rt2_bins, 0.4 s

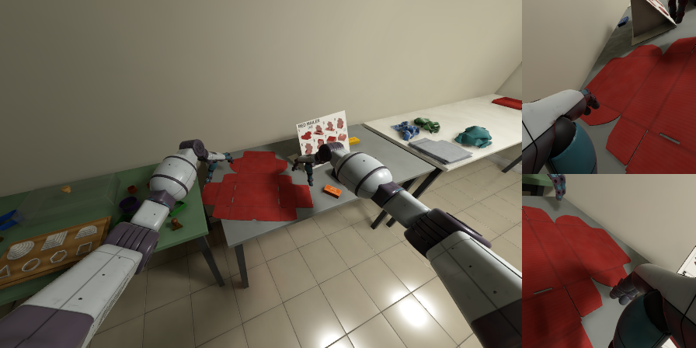R 878 -234 853, -1 0 -100, 87 49 -1, 119, tips 21 -14 152, 30 130 154, 6 130 155. L 902 232 849, -1 1 -100, -85 52 1, 119, tips 21 44 130, 30 -160 130, 6 -160 131. Base. Head 0 42. Camera 158 0 1516, 74 0 -67, 0 -100 0

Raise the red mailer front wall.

0 130 128 128 128 128 130 0 128 128 128 128 128 128 128 128 128 128 128 128 129 128 128 0 128 128 128 128 128 128 128 128 128 128 128 128 128 128
